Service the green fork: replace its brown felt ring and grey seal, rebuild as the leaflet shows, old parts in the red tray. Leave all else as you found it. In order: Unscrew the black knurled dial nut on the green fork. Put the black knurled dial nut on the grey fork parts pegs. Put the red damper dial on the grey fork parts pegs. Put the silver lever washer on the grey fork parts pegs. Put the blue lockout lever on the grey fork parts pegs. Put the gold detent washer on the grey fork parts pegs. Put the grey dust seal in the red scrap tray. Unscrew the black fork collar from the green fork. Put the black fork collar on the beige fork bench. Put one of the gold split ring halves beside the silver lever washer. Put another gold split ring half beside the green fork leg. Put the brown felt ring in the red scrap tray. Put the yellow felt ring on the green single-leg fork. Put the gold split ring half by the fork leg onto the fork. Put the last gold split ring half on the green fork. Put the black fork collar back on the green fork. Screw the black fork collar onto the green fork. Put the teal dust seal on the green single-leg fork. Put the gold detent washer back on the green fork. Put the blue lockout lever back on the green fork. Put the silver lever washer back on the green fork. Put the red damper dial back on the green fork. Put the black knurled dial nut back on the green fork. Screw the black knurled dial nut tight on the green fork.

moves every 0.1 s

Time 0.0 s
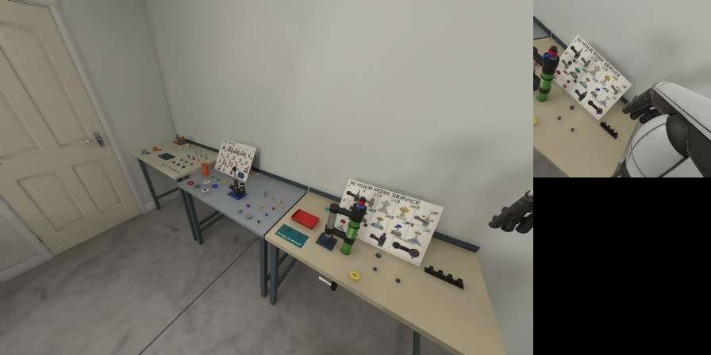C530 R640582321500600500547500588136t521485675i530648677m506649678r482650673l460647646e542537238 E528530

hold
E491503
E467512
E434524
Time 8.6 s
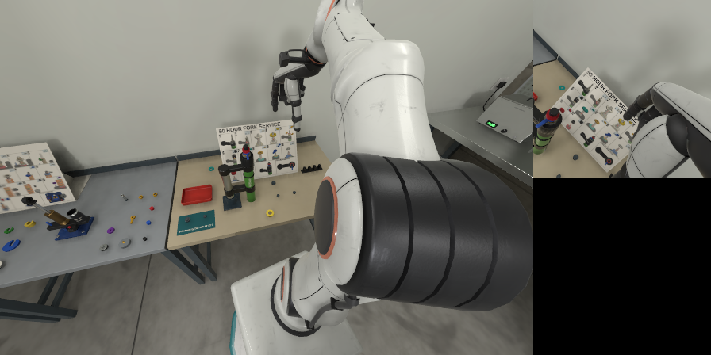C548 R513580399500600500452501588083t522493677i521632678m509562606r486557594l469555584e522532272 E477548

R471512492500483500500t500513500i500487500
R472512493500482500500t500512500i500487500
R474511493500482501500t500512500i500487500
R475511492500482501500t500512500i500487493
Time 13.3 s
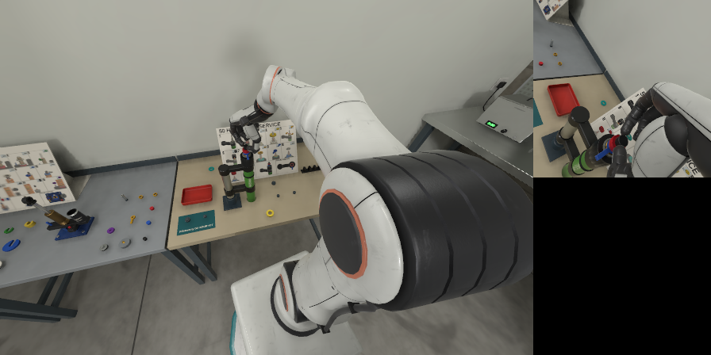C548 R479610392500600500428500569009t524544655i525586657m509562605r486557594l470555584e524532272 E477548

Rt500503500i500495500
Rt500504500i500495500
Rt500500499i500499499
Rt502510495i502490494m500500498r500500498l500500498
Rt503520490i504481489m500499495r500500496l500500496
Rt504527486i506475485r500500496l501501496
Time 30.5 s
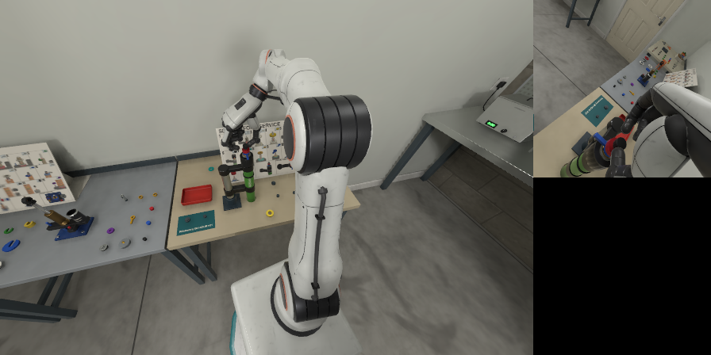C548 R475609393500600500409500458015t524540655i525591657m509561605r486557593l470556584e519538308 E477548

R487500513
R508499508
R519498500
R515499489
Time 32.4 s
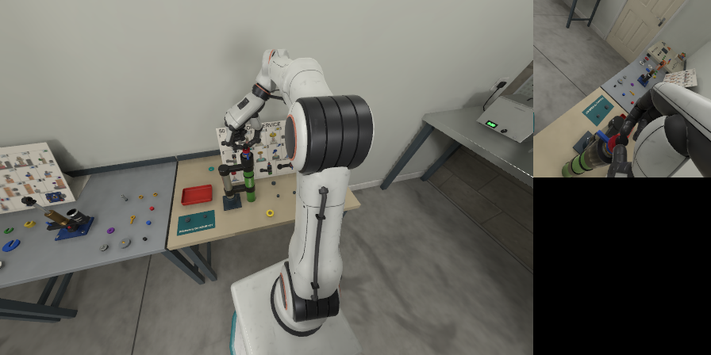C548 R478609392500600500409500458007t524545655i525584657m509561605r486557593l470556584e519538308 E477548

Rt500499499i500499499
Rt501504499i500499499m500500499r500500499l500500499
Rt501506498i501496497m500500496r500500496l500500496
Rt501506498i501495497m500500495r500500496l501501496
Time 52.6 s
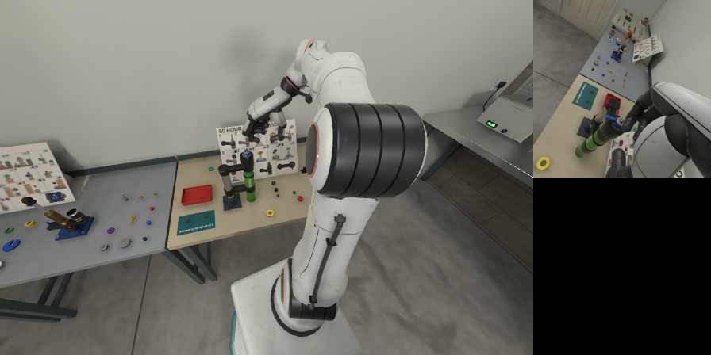C548 R495602391501600499400501497018t524539655i524594657m509561605r486557594l470555584e524534295 E477548

R453508501
R465515500
R480520499
R492523499
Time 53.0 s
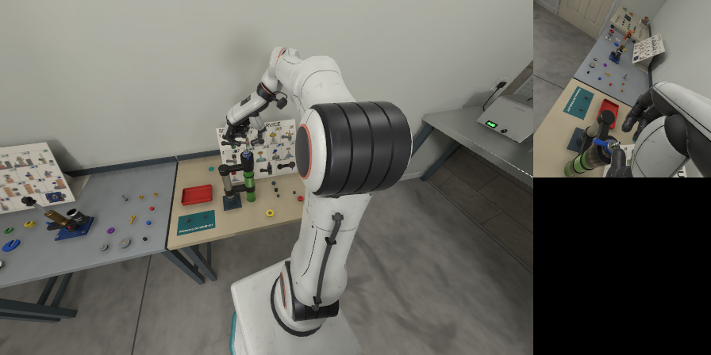C548 R479607392501600499400501497018t524539655i524594657m509561605r486557594l470555584e522534296 E477548

R500521500
R501514500
R501507500
hold
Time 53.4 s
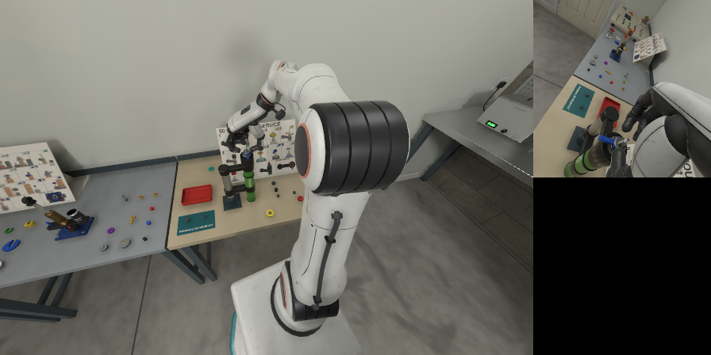C548 R478614392500600500400500497018t524539655i524594657m509561605r486557594l470555584e521534297 E477548

R501500499
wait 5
R501499500
hold
hold
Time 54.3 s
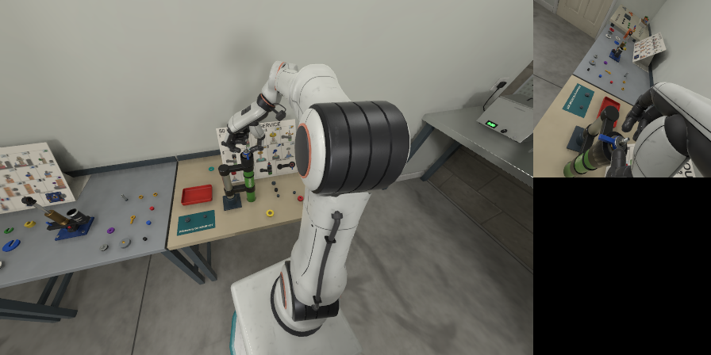C548 R479614392500600500400500497018t524539655i524594657m509561605r486557594l470555584e522534297 E477548

Rt500501500i500498500
Rt500505500i500495500
Ri500494500
Ri500494500
Rt500502500i501494500
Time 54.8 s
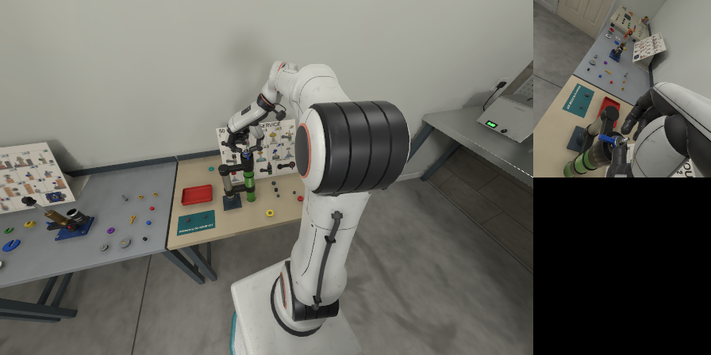C548 R479614392500600500400500497010t524543655i525588657m509561605r486557594l470555584e522534297 E477548

Rt500502500i501494500
Rt500502500i501494500
Rt500503500i500499499
R501500499t500500499i500498498
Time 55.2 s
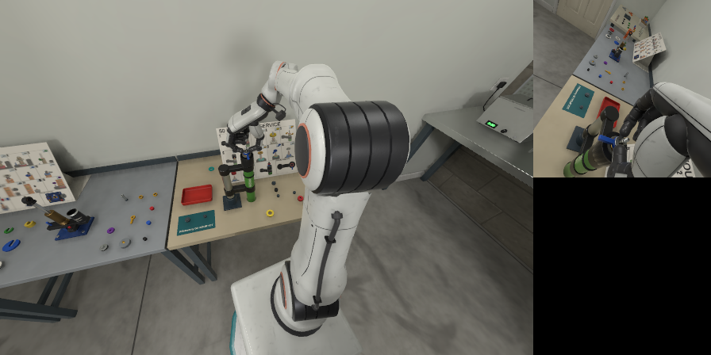C548 R478614392500600500400500497006t524545655i525584658m509561605r486557594l470555584e522534297 E477548

Rt501502498i501496497m500500498r500500498l500500499
Rt501504498i501493497m500499495r500500496l501500496
Rt500505498i501493497r500500496
Rt500506498i501492497m500500495r500500496l501501496
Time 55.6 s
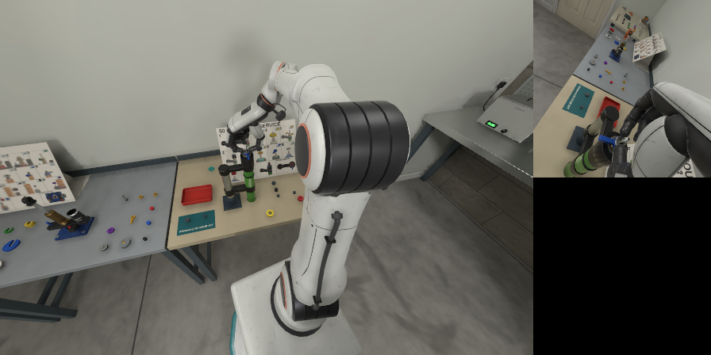C548 R478614392500600500400500497006t524545654i525583656m509561601r486557590l470555581e522534297 E477548

Rm500500495r500500496l501501496
Rm500500496r500500496
Rm500500496r499501496l500501497
Rm500500496r499501496l500501497
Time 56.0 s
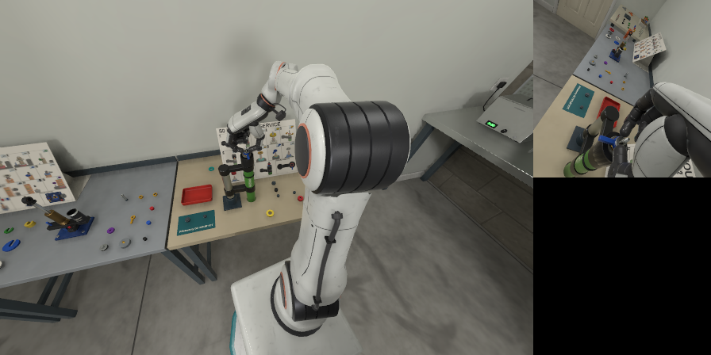C548 R478614392500600500400500497006t524545654i525583657m510561595r486557585l470557577e522534297 E477548

hold
R501499499t502507497i501493497m500501497r500501497l500501497
R501498499
R501495499m500502498r500502498l500501498
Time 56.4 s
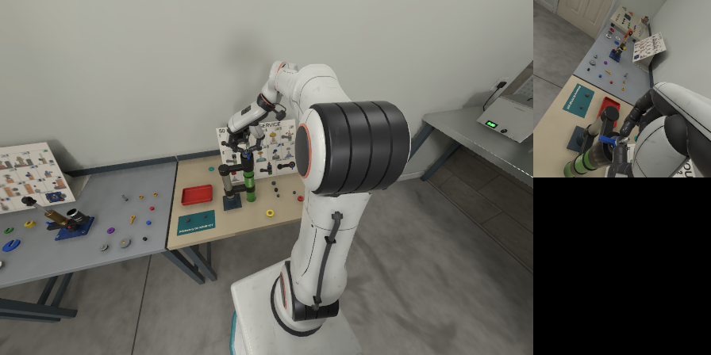C548 R479614392500600500400500497006t524545654i525583657m510562591r486558581l469558573e522534296 E477548

R501492499
R501490499
R501490499m500501499r499502499
R501492499
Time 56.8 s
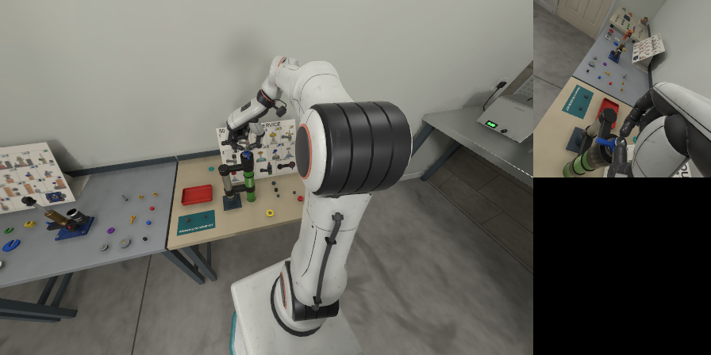C548 R479611392500600500400500497007t524545654i525583657m509563589r486560580l469559572e522534296 E477548

hold
hold
R500494500
R500488500
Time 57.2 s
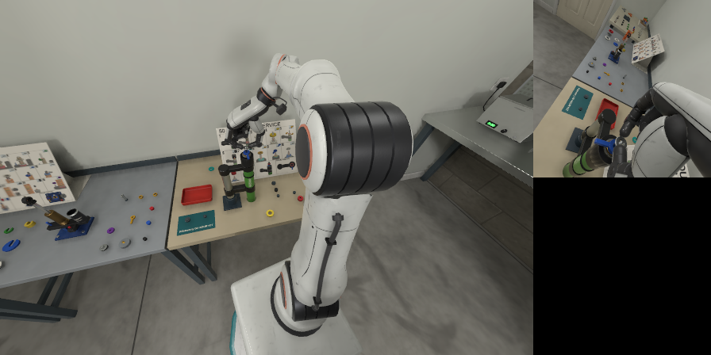C548 R479609392500600500400500497007t524545654i525583657m509564589r486561579l469559572e522534296 E477548

R501483499
R502481499
R508479502
R517481506
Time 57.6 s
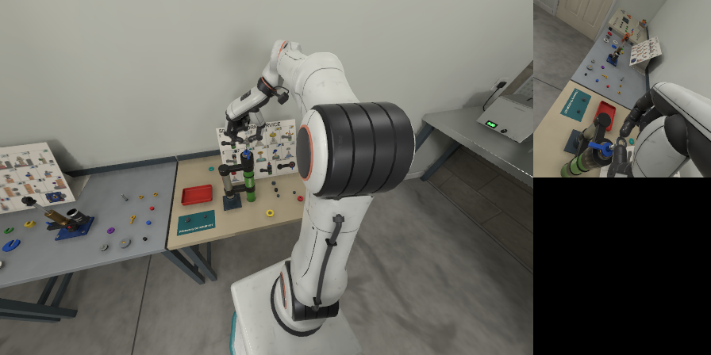C548 R480601392500600500400500497007t524545654i525583657m509564589r486561579l469559572e522534295 E477548

R527493510
R534509513
R534527514
R530539512
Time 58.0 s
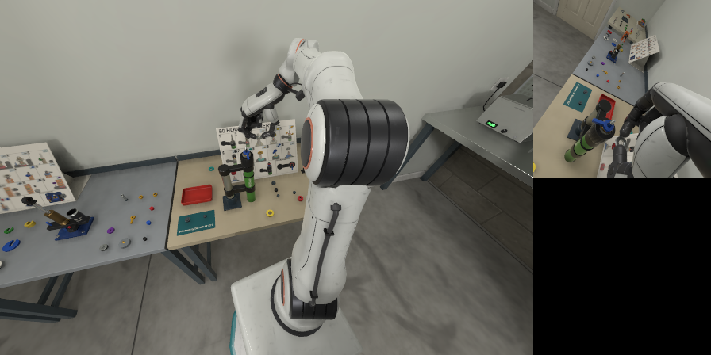C548 R493604398499600500400499497007t524545654i525583657m509564589r486561579l469559572e524535301 E477548

R526546510
R523546508
R523547508
R522547508
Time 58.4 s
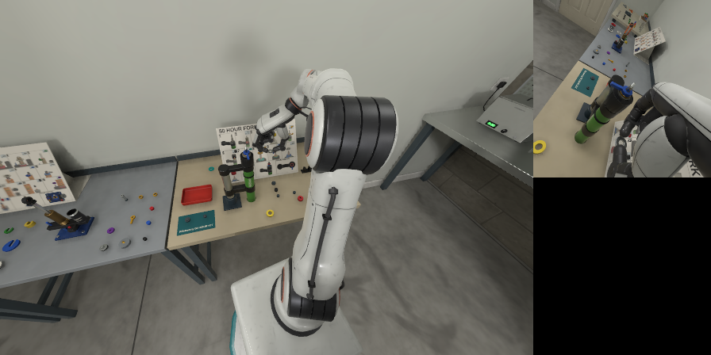C548 R503624402499600499400499497007t524545654i525583657m509564589r486561579l469559572e527537308 E477548

R522547507
R521546507
R522547508
R522546508
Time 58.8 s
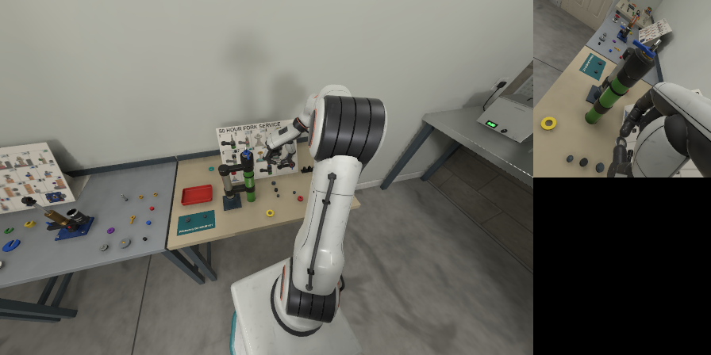C548 R513645406499600499400499497007t524545654i525583657m509564589r486561579l469559572e530542318 E477548

R522546508
R522547508
R521546508
R521547507
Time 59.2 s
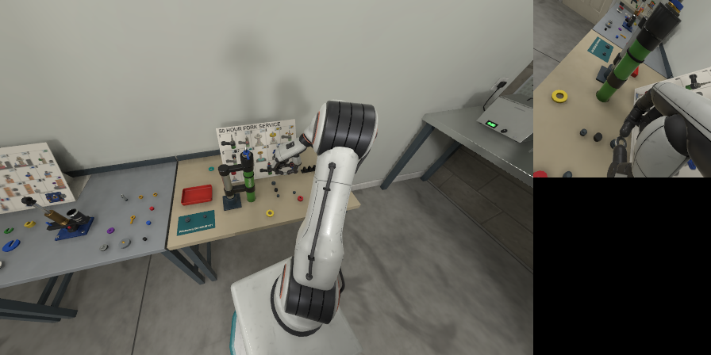C548 R523666409499600499400499497007t524545654i525583657m509564589r486561579l469559572e536550330 E477548

R519547507
R517547506
R511540504
R504529501
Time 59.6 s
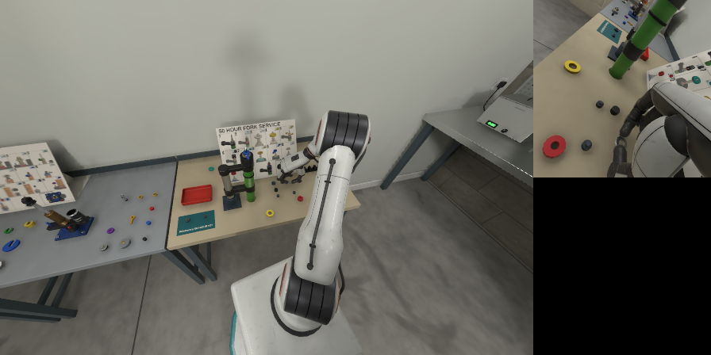C548 R529687412499600499400499497007t524545654i525583657m509564589r486561579l469559572e541560340 E477548

R500517500
R500509499
R500503499
hold
